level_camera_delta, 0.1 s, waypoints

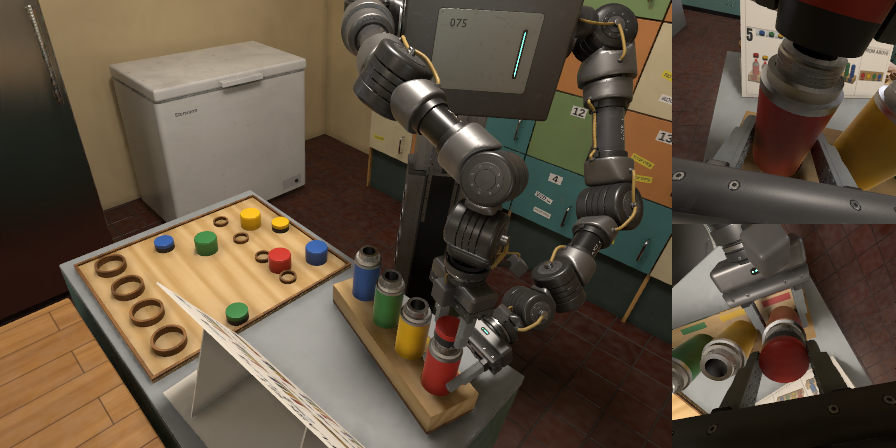R 216 583 537, 0 100 0, 37 0 -93, 50. L 217 696 537, -82 37 -43, -46 0 89, 60. Base. Camera 1550, 2 57 82, 100 -3 0

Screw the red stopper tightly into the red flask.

R500509500500501500490 L500500500500500500490 B500500500
